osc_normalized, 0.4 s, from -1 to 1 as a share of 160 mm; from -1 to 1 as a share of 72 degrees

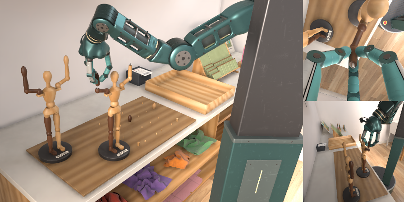R 48 551 368, 14 -5 -99, -75 -66 -7, 10, tips 0 -14 152, 11 6 152, -12 7 152. Base. Camera -921 451 785, 88 -8 -46, -7 -100 6

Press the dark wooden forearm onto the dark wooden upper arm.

[0.004, -0.011, -0.007, 0.000, 0.000, 0.000, 1.00, 0.000, 0.000, 0.000, 0.000, 0.000, 0.000, 0.000, 0.000, 0.000, 0.000, 0.000, 0.000]
